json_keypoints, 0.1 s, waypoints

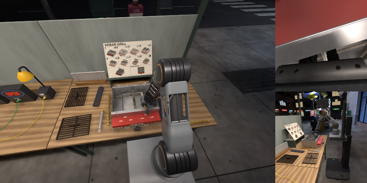R 464 35 88, 21 20 -96, 1 98 20, 21. Base. Head -8 50. Camera 16 156 802, 64 -9 -77, -14 -99 0
{"arm": {"points": [438.6, 11.0, 202.5, 463.8, 14.3, 83.4, 464.2, 54.7, 91.8]}, "base": [0.0, 0.0, 0.000], "head": [-0.142, 0.873]}

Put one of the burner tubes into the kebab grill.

{"arm": {"points": [438.8, 12.0, 202.0, 463.9, 24.8, 84.9, 464.1, 44.4, 88.8]}, "base": [-0.4, 0.0, 0.000]}
